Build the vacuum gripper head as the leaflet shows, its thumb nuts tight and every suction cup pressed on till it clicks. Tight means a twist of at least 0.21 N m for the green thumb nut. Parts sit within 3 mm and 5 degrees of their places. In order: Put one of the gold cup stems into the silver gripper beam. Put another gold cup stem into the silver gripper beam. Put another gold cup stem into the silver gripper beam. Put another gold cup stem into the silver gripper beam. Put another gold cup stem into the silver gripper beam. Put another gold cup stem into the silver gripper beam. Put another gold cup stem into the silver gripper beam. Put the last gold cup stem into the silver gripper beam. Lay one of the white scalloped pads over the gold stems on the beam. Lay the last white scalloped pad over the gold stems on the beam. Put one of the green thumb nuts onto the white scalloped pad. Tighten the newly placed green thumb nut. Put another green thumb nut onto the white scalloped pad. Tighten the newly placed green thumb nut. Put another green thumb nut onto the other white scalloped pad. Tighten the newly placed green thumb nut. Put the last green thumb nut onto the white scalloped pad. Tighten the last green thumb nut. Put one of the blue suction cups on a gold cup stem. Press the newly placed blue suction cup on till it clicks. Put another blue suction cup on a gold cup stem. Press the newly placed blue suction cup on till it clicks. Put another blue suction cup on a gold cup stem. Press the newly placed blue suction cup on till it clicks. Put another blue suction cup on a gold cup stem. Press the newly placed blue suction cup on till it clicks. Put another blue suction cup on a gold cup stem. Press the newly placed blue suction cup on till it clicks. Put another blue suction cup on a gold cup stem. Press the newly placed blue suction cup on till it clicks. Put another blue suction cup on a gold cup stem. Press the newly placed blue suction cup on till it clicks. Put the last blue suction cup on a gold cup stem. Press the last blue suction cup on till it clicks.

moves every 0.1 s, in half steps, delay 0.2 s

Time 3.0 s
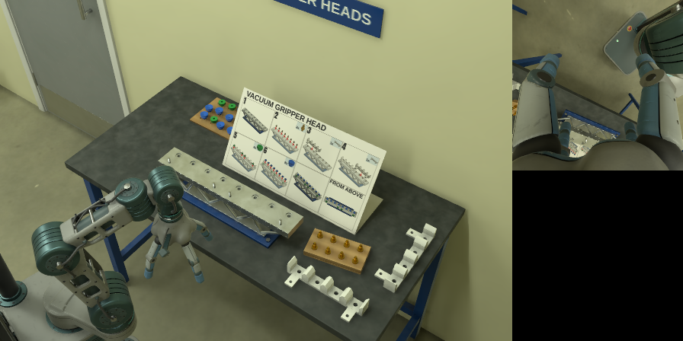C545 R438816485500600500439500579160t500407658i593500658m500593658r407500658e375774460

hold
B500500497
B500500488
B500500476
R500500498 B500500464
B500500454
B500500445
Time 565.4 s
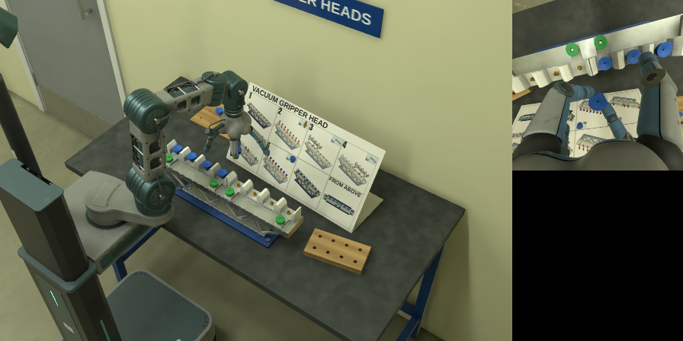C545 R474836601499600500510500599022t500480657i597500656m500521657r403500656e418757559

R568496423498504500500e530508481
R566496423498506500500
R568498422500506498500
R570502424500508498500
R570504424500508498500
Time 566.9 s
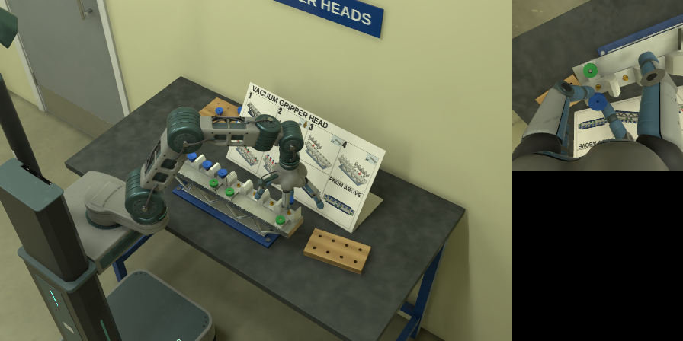C545 R513848557500600500522500598022t500480657i597500656m500521657r403500656e443766550

R498526500
R500518502
hold
hold
hold
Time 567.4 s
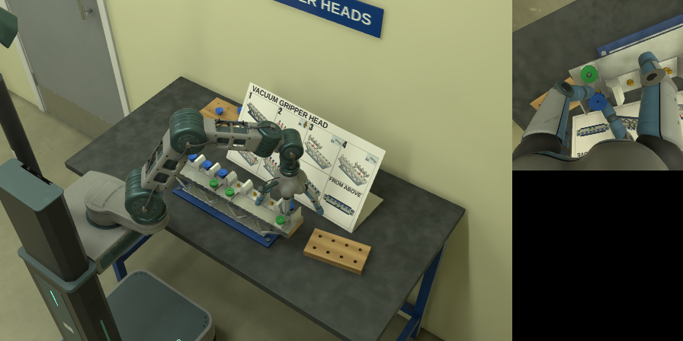C545 R513855558500600500522500598022t500480657i597500656m500521657r403500656e445768550

hold
R500500500t500521489m500467478
R500502500
R500504502m500466477
R500506502
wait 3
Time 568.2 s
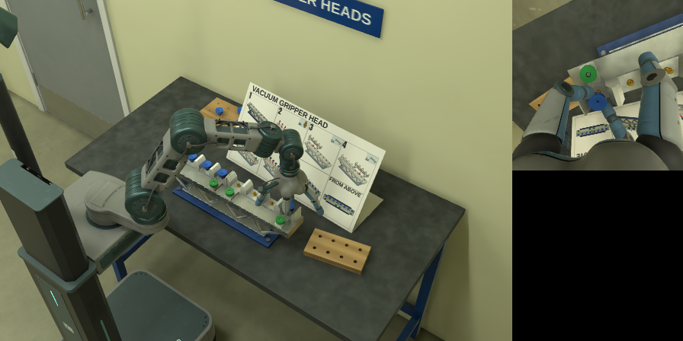C545 R513855558500600500522500598022t500480657i597500656m500521656r403500656e445768550

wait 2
R498500500
R498502500
R498504500
R500504500
R500506500
R500506500
hold
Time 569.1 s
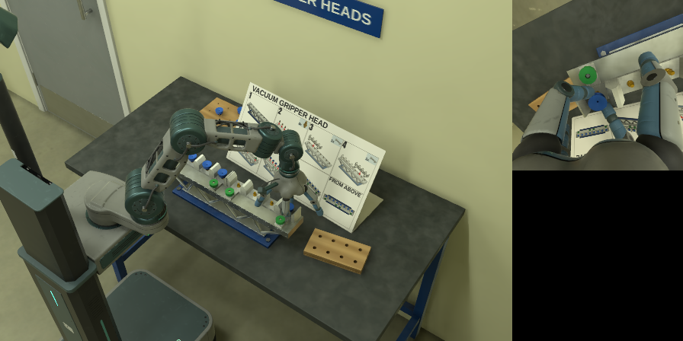C545 R513856558500600500522500598022t500480657i597500656m500521656r403500656e445768550

R500504500
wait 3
R500504500
R500506500
R500508500
R498510500
Rt500522488m500467478
R500508500
hold
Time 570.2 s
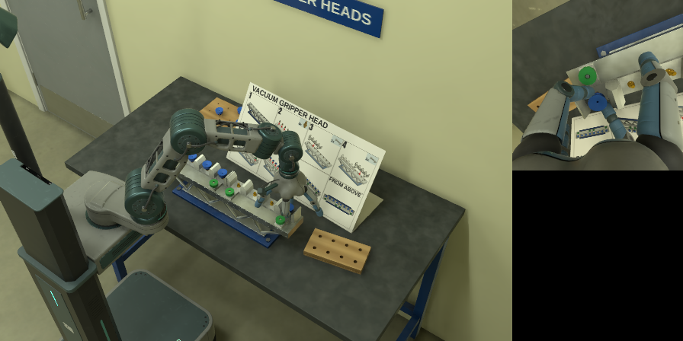C545 R513857558500600500522500598022t500480657i597500656m500520656r403500656e445768550

R500508500
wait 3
R500506500
R500502500t500516492m500475485
Rt500506498m500491496
R500500500t500499500m500501500
R500496500t500497500m500503500
R500492500t500495500m500504500
R500484500
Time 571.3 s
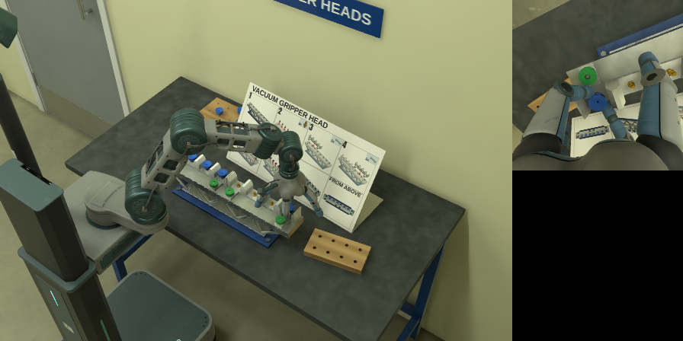C545 R513857558500600500522500598024t500479657i597500656m500522656r403500656e445768550

R500478500
R500478502e493500495
R500480502t500504500i527500482m500497501r473500482
R500484500
R500490500t500505500
